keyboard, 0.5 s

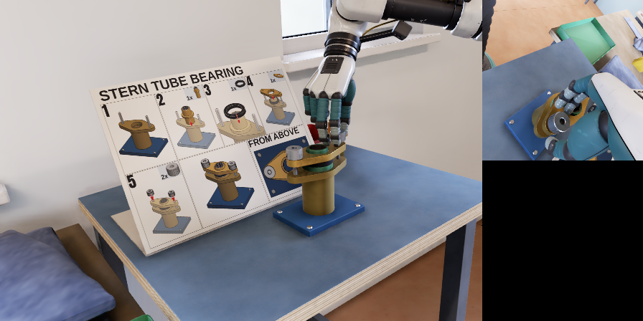R 155 238 747, 1 100 0, -55 1 -84, 41, tips 15 19 124, 24 75 125, 6 75 126, -10 40 66, -21 39 59. Base. Camera 383, -3 34 94, 100 9 0

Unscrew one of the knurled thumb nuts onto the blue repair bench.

> f1 s1 e30
